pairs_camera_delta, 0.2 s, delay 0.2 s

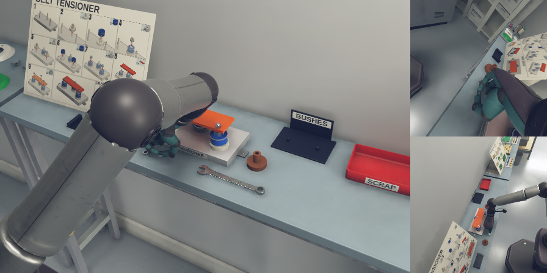R -108 47 1120, 6 77 64, -91 -22 34, 3, tips 18 34 106, 18 58 108, 7 45 63, -10 41 57, -21 42 51. Base. Camera 1641, -6 -77 -64

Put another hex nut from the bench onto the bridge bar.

position x=+7 y=-60 z=-37 rotation rx=+0.1 ry=+1.1 rz=+0.9 grip=-3 thumb thumb_x=+0 thumb_y=+4 thumb_z=-2 index index_x=+1 index_y=-6 index_z=-3 middle middle_x=+0 middle_y=+0 middle_z=+0 ring ring_x=-1 ring_y=+1 ring_z=-1 little little_x=+0 little_y=+0 little_z=+1
